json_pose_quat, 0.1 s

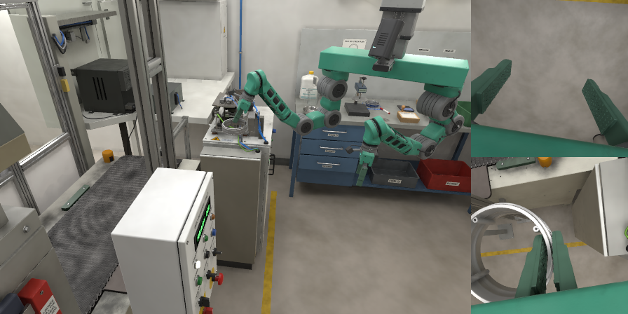R 387 -591 1316, 21 -38 -90, -87 -49 1, 10. L 308 32 1166, 7 -5 -100, -98 -21 -6, 104. Base. Camera 1563 160 1924, -73 -46 -50, -54 84 0
{"right": {"position": [0.387, -0.591, 1.316], "rotation": [0.114, 0.842, -0.491, 0.191], "gripper": 0.010}, "left": {"position": [0.308, 0.032, 1.166], "rotation": [0.005, -0.777, 0.627, -0.044], "gripper": 0.104}, "base": [0.000, 0.000, 0.000]}

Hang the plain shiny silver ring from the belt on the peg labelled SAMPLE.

{"right": {"position": [0.388, -0.591, 1.317], "rotation": [0.113, 0.842, -0.491, 0.192], "gripper": 0.000}, "left": {"position": [0.309, 0.032, 1.166], "rotation": [0.005, -0.777, 0.627, -0.045]}, "base": [-0.002, 0.026, -0.024]}
